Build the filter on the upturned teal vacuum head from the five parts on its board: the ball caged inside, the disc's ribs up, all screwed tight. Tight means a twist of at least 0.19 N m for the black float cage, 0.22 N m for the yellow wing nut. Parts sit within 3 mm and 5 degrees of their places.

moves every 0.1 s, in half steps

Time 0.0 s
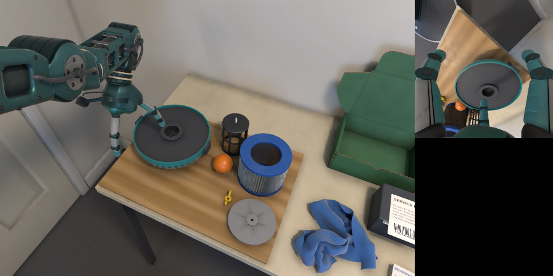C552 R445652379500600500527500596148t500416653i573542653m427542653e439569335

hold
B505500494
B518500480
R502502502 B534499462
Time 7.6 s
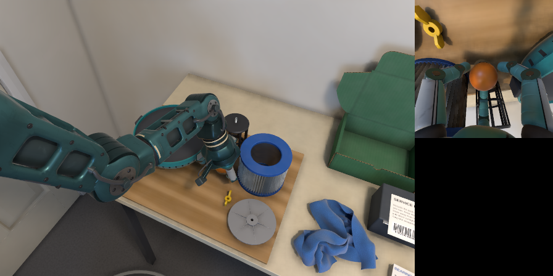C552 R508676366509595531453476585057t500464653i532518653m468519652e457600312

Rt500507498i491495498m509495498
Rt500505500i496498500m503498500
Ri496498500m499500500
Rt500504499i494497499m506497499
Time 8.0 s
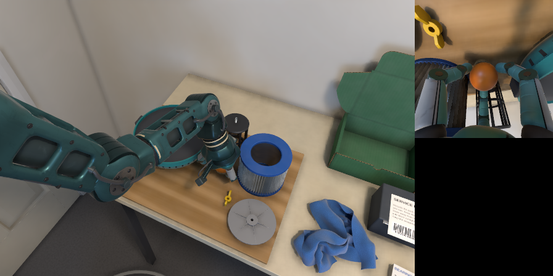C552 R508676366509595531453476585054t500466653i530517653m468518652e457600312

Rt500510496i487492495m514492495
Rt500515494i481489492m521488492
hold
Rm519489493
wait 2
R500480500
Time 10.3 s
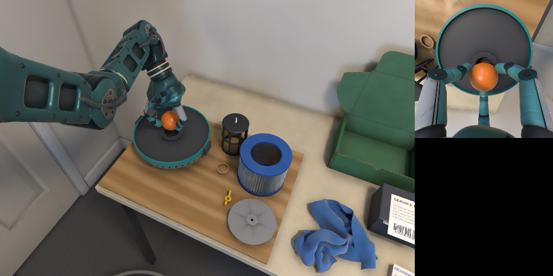C552 R471656389500600500429500571051t500467652i528516652m470517652e447588337

hold
Ri481491492
Ri481491492
R500504500i481491492
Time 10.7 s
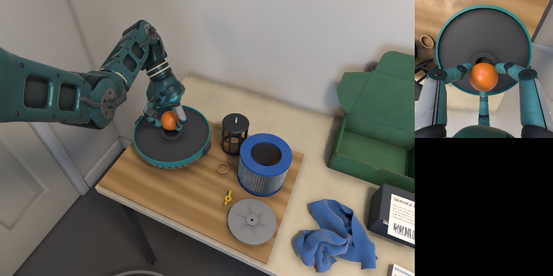C552 R471656389500600500429500571050t500467652i528516652m470517652e446587338

R498516494i481491493
R494530490i481491493
R494532492i481491493
R496526498i481491493
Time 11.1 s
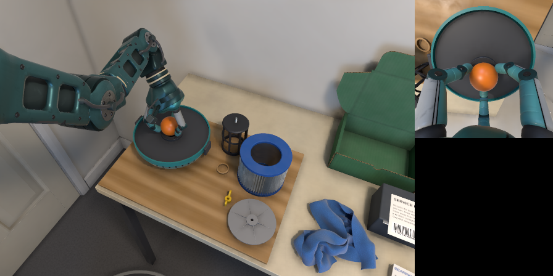C552 R470661388500600500429500571050t500467652i528516652m470517652e446588337

Ri481491493
R498506498i481491493
Ri482491493
Ri482491493
Rt500510497i486493495m515492495
Rt500504499i495498499m505497499
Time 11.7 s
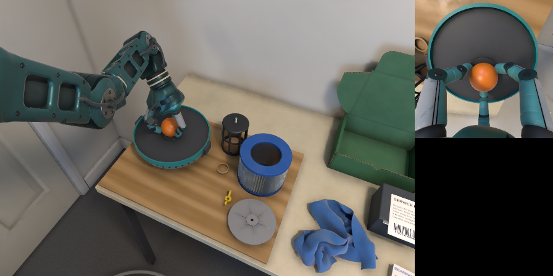C552 R470662388500600500429500571051t500467652i528516652m470517652e446587338

Rt500499500i501500500m499500500
R498502496t500499500i501501500
Rt500498500i502501500m499501500
R498498498t500498500i502501500m499501500
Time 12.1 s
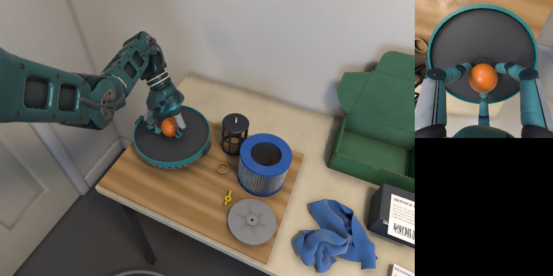C552 R470662388500600500429500571054t500465652i529517652m468519652e446588337

R500494498500498500500t500494500i506503500m496502500
R502482500500488500500t500489500i510506500m490506500
R506468500500478500500t500485500i514508500m486508500
R514454500500470500500t500488500i512507500
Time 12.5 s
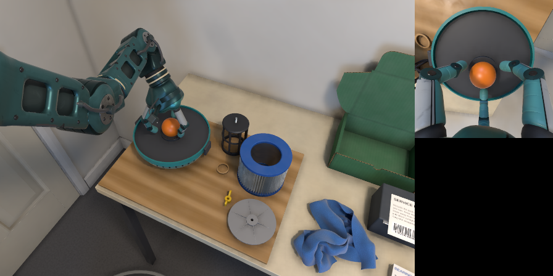C552 R470659388500600500424500565077t500453652i539523652m459524652e445590335

R526446499500464500500t500493500m494503500
R540448499500462500500
R550458499500462500500
R560470499500462500500t500499500
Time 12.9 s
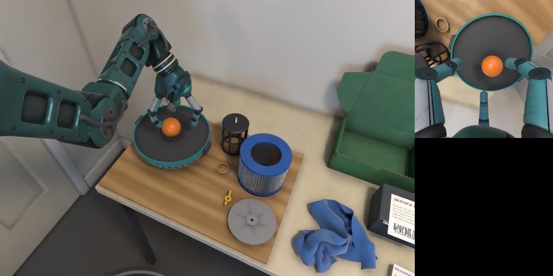C552 R478648388500600500409500542091t500446652i546527652m453527652e447592331

R566478501500462500500
R570486502500462498500
R570492502500462498500
R568496503500462500500
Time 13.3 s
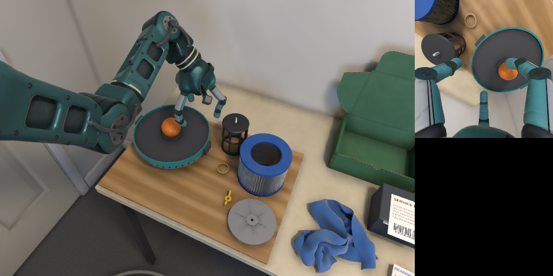C552 R491645388500600500402500519092t500446652i546527652m453527652e453592329

R568500503500464500500
R570502502502464500500
R572504500502464498500
R572508498502466498500
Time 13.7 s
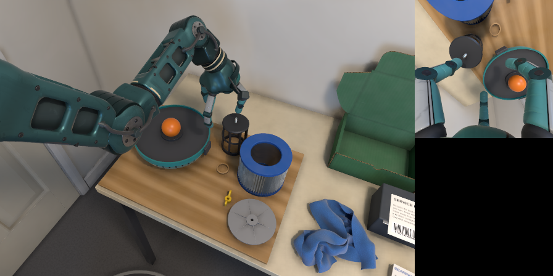C552 R507645389500600500401500488092t500446652i546527652m453527652e459591328

R566514497500470500500
R548520497500478500500
R526522499502486498500
R508518502502492498500
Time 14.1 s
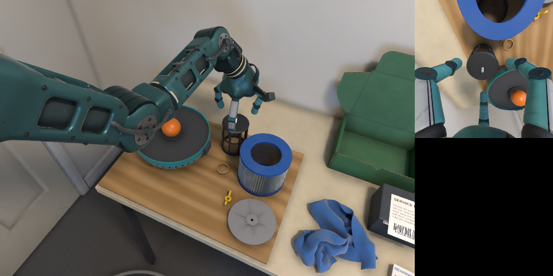C552 R518649388500600500404500471092t500446652i546527652m453527652e465589328

R500510502
hold
hold
hold
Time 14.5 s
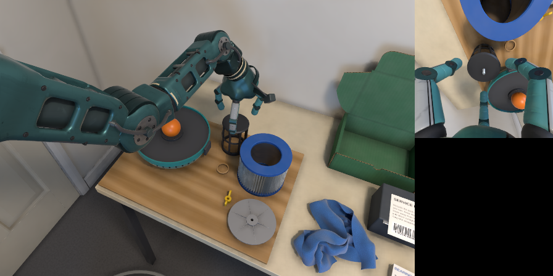C552 R518650389500600500405500470092t500446652i546527652m453527652e465589328

R500516500
R498534500
R498552498
R498560500
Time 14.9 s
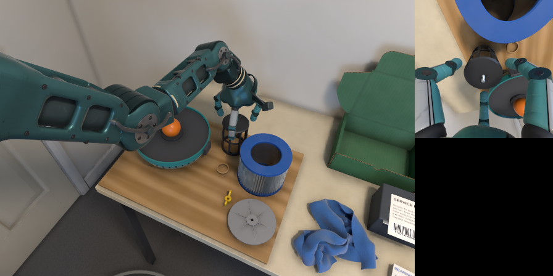C552 R518658388500600500405500470092t500446652i546527652m453527652e465589329

R500562502
R500554502
R500538502
R500524502
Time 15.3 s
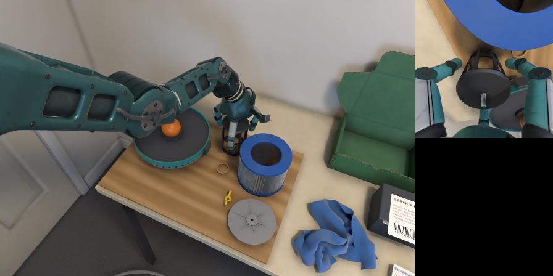C552 R518668389500600500405500470092t500446652i546527652m453527652e468585332

R500512502
hold
R500502500
hold
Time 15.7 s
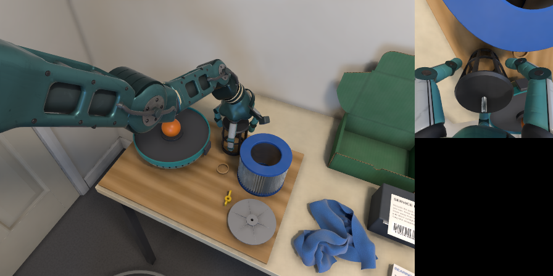C552 R517670389500600500405500470092t500446652i546527652m453527652e468584334

hold
hold
R502498498t500506500i495497500m505497500
R504496496t500511500i490494500m510494500
Rt500512500m510494500
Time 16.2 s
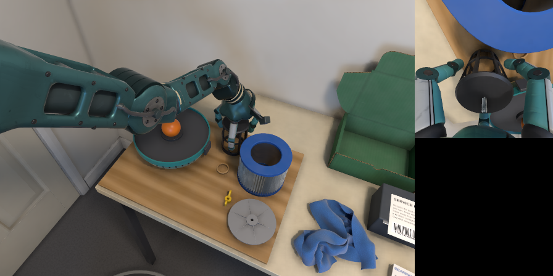C552 R518669389500600500405500470081t500451652i542524652m457525652e468584333

Rt500505499i493496499m507496499
Rt500512497i484491496m516491496
Rt500521495i474485492m526485492
Rt500522495i472484491m527484491
hold
Rt500521494
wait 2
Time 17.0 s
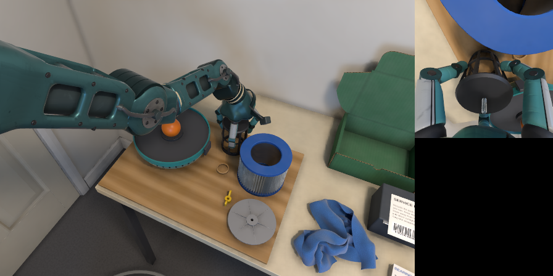C552 R518669388500600500405500470070t500457652i537522652m462522652e468584333

R500496500e502492502
R500482500e502480502
R500468500e502468502
R500464500e502464502
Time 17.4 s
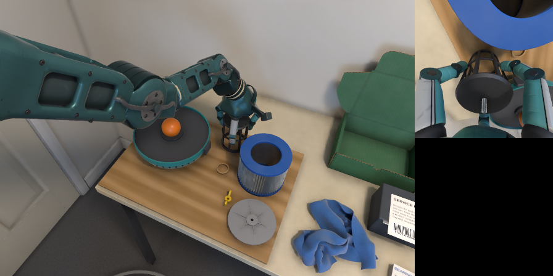C552 R518666389500600500405500470070t500457652i537522652m462522652e468580333

R500472498e500472502
hold
hold
hold
